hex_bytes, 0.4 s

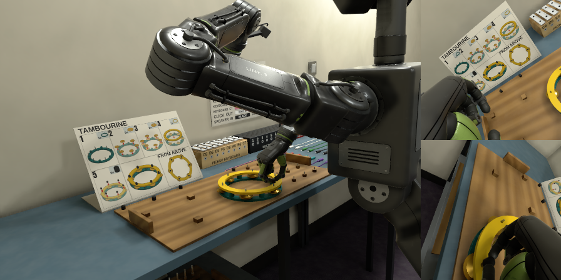R 175 387 1014, 0 100 1, -93 1 -36, 3, tips 18 33 106, 18 57 108, 6 45 63, -10 42 56, -22 42 51. L 22 94 880, 0 100 0, 69 0 -73, 14, tips 18 -26 106, 17 -67 107, 6 -43 74, -10 -40 66, -21 -39 60. Base. Camera 439, -2 22 98, 100 7 0

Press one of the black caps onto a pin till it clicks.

8027FB864800800800FFF800800800800800800800800800800800800800800800800800800800800800D9A800800800800800800800800800800800800800800800800800800
